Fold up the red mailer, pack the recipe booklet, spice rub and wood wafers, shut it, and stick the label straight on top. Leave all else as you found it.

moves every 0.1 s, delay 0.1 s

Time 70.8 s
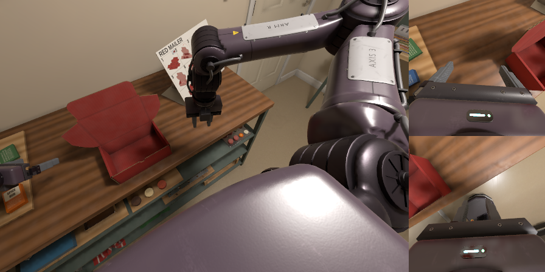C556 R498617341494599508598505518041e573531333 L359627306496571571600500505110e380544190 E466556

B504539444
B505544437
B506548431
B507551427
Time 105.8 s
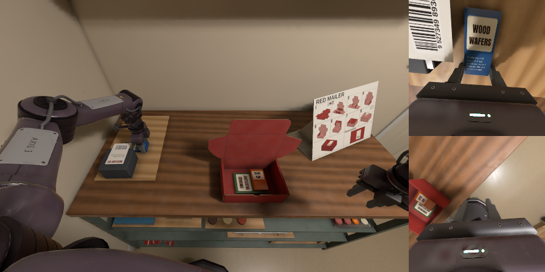C547 R618621299503599510577504436041e633541221 L423663378500600500494500600057e416558311 E516547

L501498498
hold
hold
L500498498
L500489498
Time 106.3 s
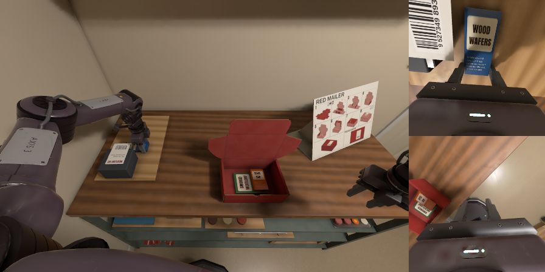C547 R618621299503599510577504436041e633541221 L424662378500600500494500600057e415558311 E516547

L500480499
L500476501
L500474502500501500500
L502463499500502500500
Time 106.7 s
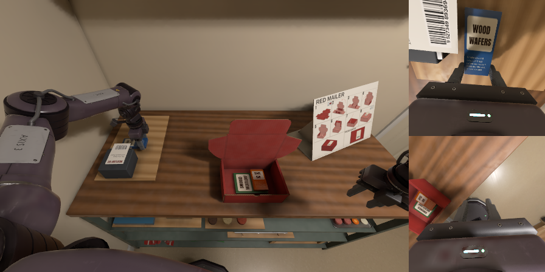C547 R618621299503599510577504436041e633541221 L424654379500600500494500600057e414554311 E516547

L506454491500505500500
L515459473500514500500
L523471458499523501500
L527484451499527501500
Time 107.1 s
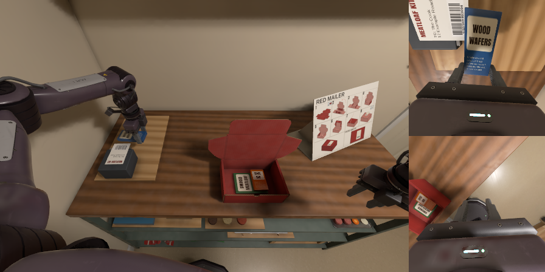C547 R618621299503599510577504436041e633541221 L429637371500600501510499600057e406545306 E516547

L529494450499528500500e483493485
L530498450499529499500
L530498448499530500500
L530498446500530500500
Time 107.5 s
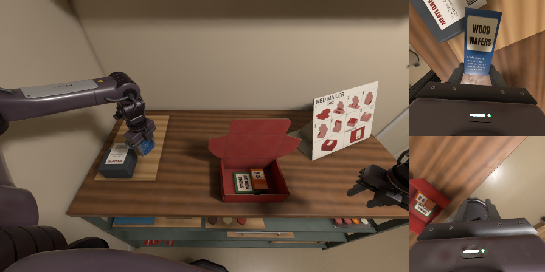C547 R618621299503599510577504436041e633541221 L442634350500600500551500586057e397542298 E516547

L530498445500531499500
L530498440499534500500
L529497436499536500500e503496502
L529497436499535500500e507494507
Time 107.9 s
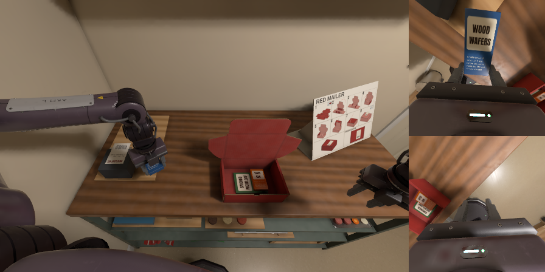C547 R618621299503599510577504436041e633541221 L456633325499600501586500550057e393543294 E516547

L529497441499533500500e514494514
L529499454499526500500e522494521
L530499470499519500500e529493525
L535500489499510500500e540493529
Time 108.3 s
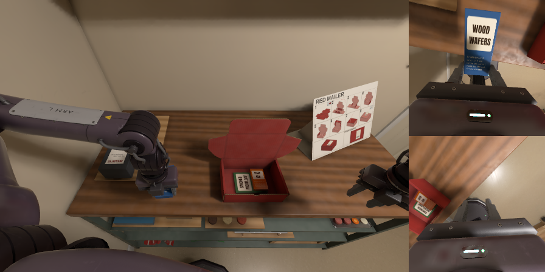C547 R618621299503599510577505436041e633541222 L469632303499600500600501508057e399540300 E516547

L541501504e545495529
L550502512500500499500e552497527
L557503515e560490523
L559502517e563489517
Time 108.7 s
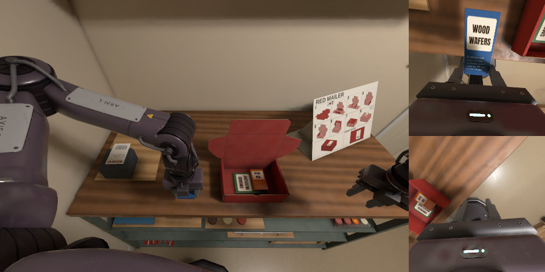C547 R618621299503599510577504436041e633541221 L490634306499600499600501502057e419538313 E516547

L559502518e560496511
L559502517
L556502516
L553502516
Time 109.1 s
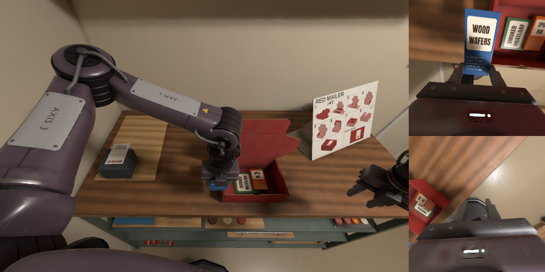C547 R618621299502599510577505436041e632541221 L516635314499600499600501502057e445535319 E516547

L549505515
L543520513
L534535510
L518543506
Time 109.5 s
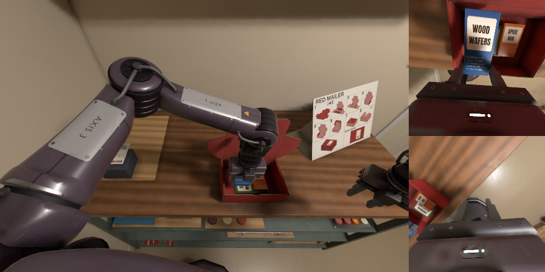C547 R618621299502599510577505436041e632540221 L537641321499600499600501502057e467540318 E516547

L503543502
L496534500
L496523500
L497514500
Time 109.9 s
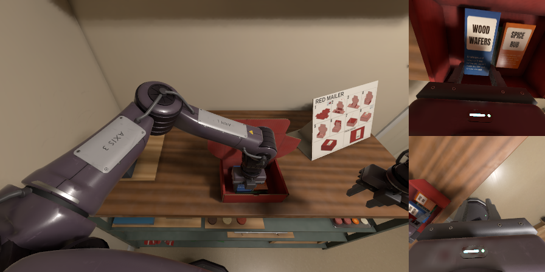C547 R617621299503599510577504436041e632540221 L540658322500600500600500502057e475552316 E516547

L499509499
L499504500
hold
hold
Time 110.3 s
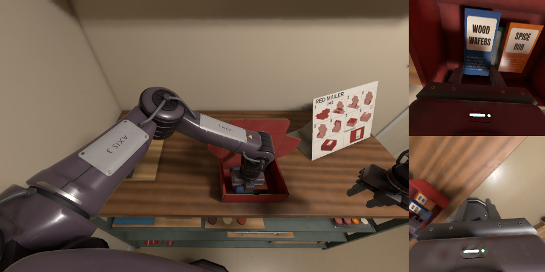C547 R617621299502599510577505436041e632541221 L540661322500600501600500502057e476554316 E516547

hold
L498500499499500500510
hold
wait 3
L499500499500500500500
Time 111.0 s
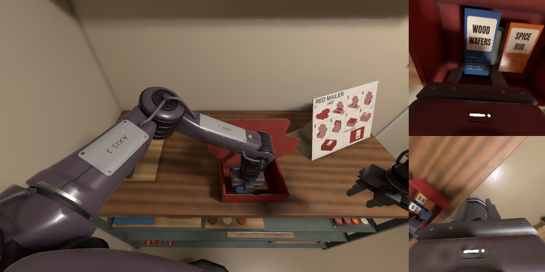C547 R617621299502599510577505436041e632540221 L540662322500600500600500502067e476554316 E516547

L499486499
L499463499
L495448499500500500478
L487444499500500500500
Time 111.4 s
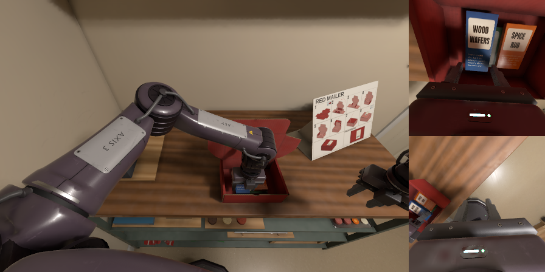C547 R617621299502599510577505436041e632540221 L540654322500600500600500502067e474550316 E516547

L474455499500499500474
L460473500
L450488500500499500500
L443495500501498500500e449491503
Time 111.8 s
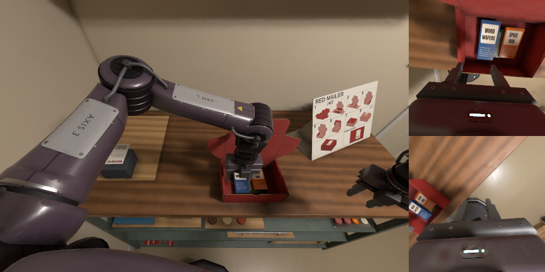C547 R617621299502599510577505436041e632541222 L529636322500600501600500503059e460539319 E516547

L440496499
L441496497501499500500
L442496498501499500500
L444496500500498500500
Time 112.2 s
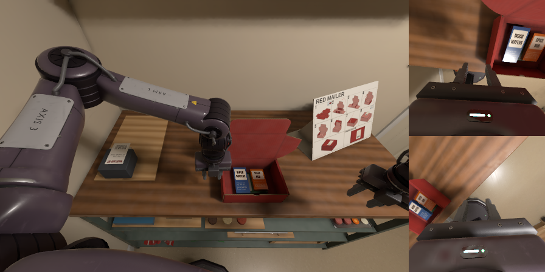C547 R618621299502599510577505436041e633540221 L504633321500600502600499505041e436536318 E516547

L449490507501497499500e451494481
L454481517503495499500
L457475524504493499500
L457473525504492499500
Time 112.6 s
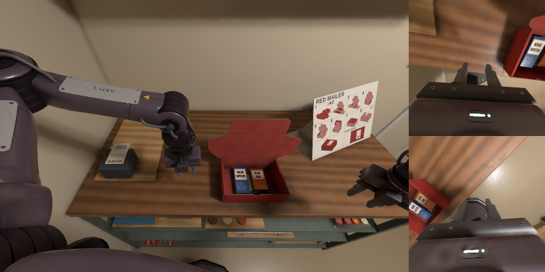C547 R618621299502599510577505436041e633541221 L482628325502600505599498510041e413534309 E516547

L467479519504494499500
L484490508
hold
hold
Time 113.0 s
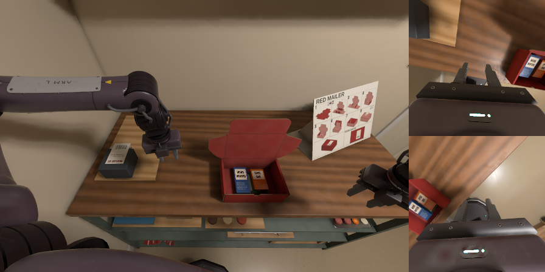C547 R618620299503599510577505436041e633541221 L469620332503599510598495518041e401534300 E516547

hold
hold
hold
L498500500
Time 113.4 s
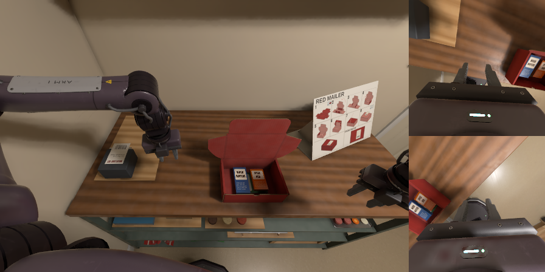C547 R618621299502599510577505436041e633540221 L469620332503599510598496518041e400534300 E516547

hold
hold
hold
B499497502
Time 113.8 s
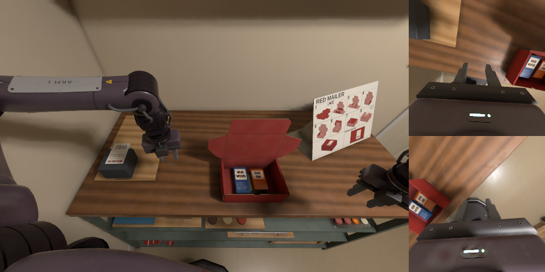C547 R618621299503599510577505436041e633540221 L469620333503599510598496518041e400534300 E516547

B497489508
B495478515
B492467523
B490458529
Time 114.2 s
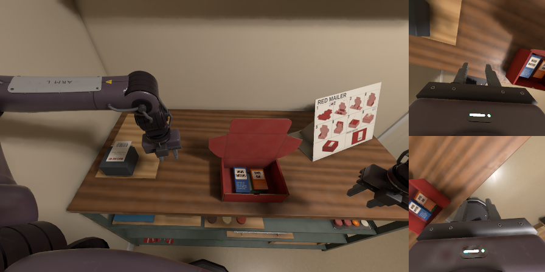C547 R619620298503599510577504436041e635540220 L469621332503599510598495518041e402534299 E516547

B489451534
B488447537
B488445539
B488446538
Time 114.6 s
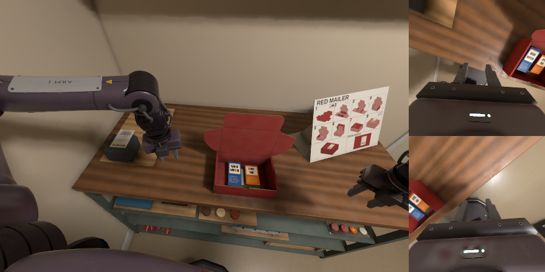C547 R618621299502599510577505436041e633541221 L469620333503599510598496518041e401534300 E516547

B489450535
B490456531
B492464526
B494474519
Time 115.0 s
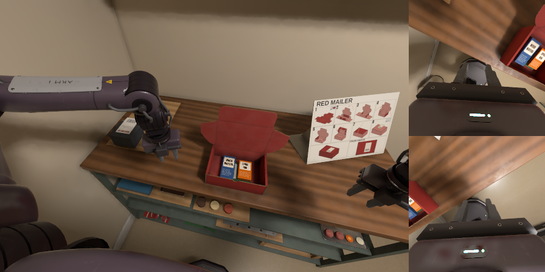C547 R618621299502599510577505436041e632541222 L469620333502599510598496518041e400534300 E516547

B496485510
hold
hold
hold
